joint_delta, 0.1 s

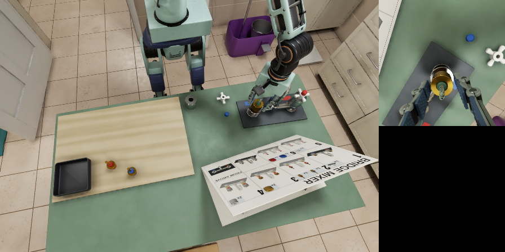R joints -38 38 -11 97 9 46 68, 481 264 972, 0 0 -100, -71 -71 0, 48. Torso joints 430. Base. Camera 804 -84 1639, -39 8 -92, 20 98 1

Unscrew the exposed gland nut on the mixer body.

R454507438501552506716500 B500500500
